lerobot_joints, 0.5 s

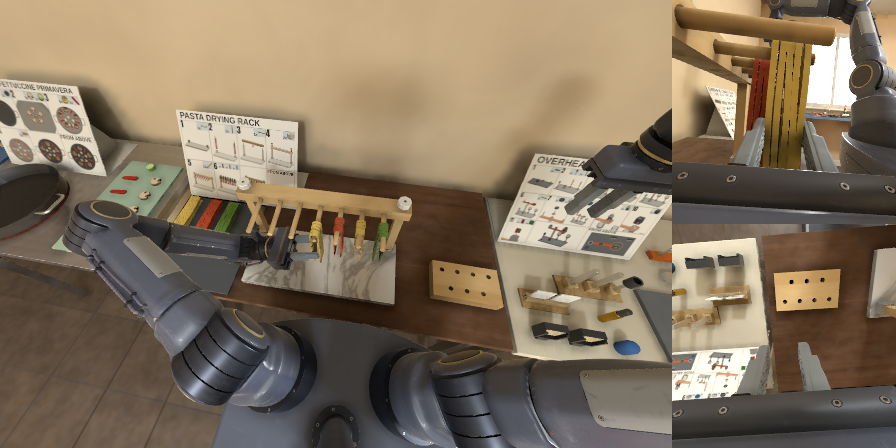R joints 64 7 57 81 -25 92 -9, 386 -399 372, 0 0 -100, 0 100 0, 30. L joints 57 64 29 115 42 74 22, 336 111 167, 0 -95 31, -100 0 0, 37. Torso joints 530. Base. Camera 42 11 731, 55 9 -83, 16 -99 0
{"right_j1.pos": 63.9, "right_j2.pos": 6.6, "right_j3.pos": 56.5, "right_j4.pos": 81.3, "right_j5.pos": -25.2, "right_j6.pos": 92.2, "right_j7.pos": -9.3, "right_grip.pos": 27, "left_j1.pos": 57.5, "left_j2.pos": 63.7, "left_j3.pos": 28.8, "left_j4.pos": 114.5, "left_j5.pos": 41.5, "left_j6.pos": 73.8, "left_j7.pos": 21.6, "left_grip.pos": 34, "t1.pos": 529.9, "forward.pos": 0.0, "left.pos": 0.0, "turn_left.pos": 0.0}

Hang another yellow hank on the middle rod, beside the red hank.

{"right_j1.pos": 63.9, "right_j2.pos": 6.6, "right_j3.pos": 56.5, "right_j4.pos": 81.3, "right_j5.pos": -25.1, "right_j6.pos": 92.2, "right_j7.pos": -9.4, "right_grip.pos": 27, "left_j1.pos": 55.3, "left_j2.pos": 65.1, "left_j3.pos": 29.3, "left_j4.pos": 110.1, "left_j5.pos": 42.6, "left_j6.pos": 74.8, "left_j7.pos": 23.9, "left_grip.pos": 30, "t1.pos": 530.0, "forward.pos": 0.0, "left.pos": 0.1, "turn_left.pos": 0.0}
